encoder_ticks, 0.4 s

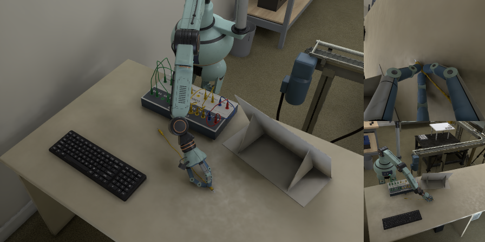R joints -25 87 40 72 32 76, 644 461 10, 25 70 -66, -23 -62 -75, 9, tips 0 -16 146, 10 0 143, -12 0 143. Torso joints 313. Base. Camera 1334 813 1147, -58 -39 -71, -56 83 0
1762,3037,2501,2862,2414,2918,9,0,-16,146,10,0,143,-12,0,143,313,0,0,2048

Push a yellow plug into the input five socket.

1761,3065,2460,2836,2417,2950,26,0,-16,147,22,13,150,-17,15,149,312,0,0,2048
